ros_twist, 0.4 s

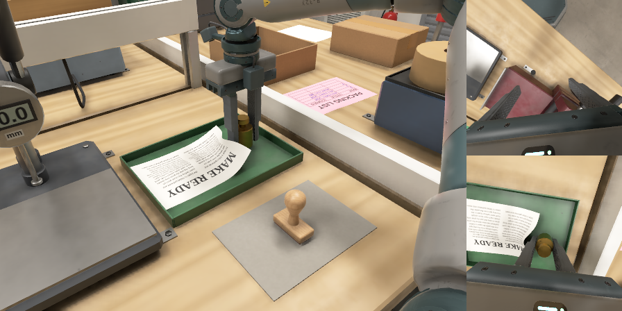R 309 -723 30, 0 1 -100, -69 -72 0, 40. L 678 -80 245, 0 0 -100, 0 100 0, 128. Camera 213 -121 409, 16 -81 -57, -98 -17 -3

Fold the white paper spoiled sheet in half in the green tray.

right_twist: {linear: {x: 0.034, y: 0.036, z: 0.010}, angular: {x: 0.00, y: 0.00, z: 0.00}}
right_gripper: {position: 0.025}
left_twist: {linear: {x: 0.000, y: 0.000, z: 0.000}, angular: {x: 0.00, y: 0.00, z: 0.00}}
left_gripper: {position: 0.128}
